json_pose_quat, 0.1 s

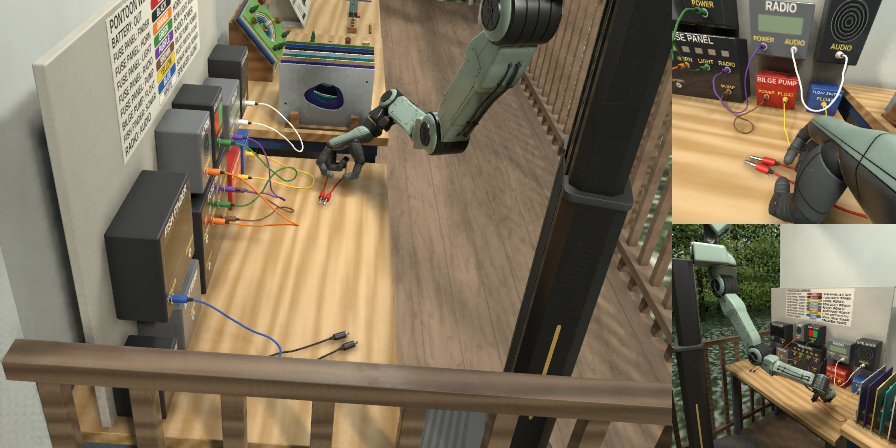R 480 -342 42, -3 48 -87, 100 6 -1, 11, tips 22 35 129, 23 78 131, 8 52 90, -13 48 80. Base. Camera 80 1264 964, 20 -82 -54, -96 -28 6
{"arm": {"position": [0.480, -0.342, 0.042], "rotation": [0.184, -0.664, -0.705, -0.170], "gripper": 0.011, "thumb": [0.022, 0.035, 0.129], "index": [0.023, 0.078, 0.131], "middle": [0.008, 0.052, 0.090], "ring": [-0.013, 0.048, 0.080]}, "base": [0.000, 0.000, 0.000]}

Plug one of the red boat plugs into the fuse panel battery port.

{"arm": {"position": [0.484, -0.344, 0.025], "rotation": [0.184, -0.657, -0.711, -0.169], "middle": [0.008, 0.052, 0.089], "ring": [-0.013, 0.048, 0.079]}}
